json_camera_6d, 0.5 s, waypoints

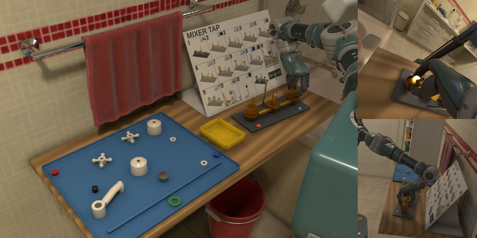R 414 -105 1255, -1 82 57, 42 52 -74, 28, tips 16 26 124, 23 68 125, 6 69 125, -11 43 56, -22 42 51. Base. Camera 698, 1 -82 -57
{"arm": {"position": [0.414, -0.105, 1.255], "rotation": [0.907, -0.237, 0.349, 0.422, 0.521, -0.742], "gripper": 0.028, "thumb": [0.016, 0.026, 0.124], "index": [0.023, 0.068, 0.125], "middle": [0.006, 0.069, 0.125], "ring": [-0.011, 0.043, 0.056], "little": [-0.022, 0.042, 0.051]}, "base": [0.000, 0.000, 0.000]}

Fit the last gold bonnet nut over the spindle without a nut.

{"arm": {"position": [0.413, -0.105, 1.256], "rotation": [0.912, -0.232, 0.338, 0.410, 0.523, -0.747], "gripper": 0.031, "thumb": [0.015, 0.025, 0.124], "index": [0.024, 0.070, 0.125], "middle": [0.007, 0.071, 0.125], "ring": [-0.011, 0.043, 0.056], "little": [-0.022, 0.042, 0.050]}, "base": [0.000, 0.000, 0.000]}
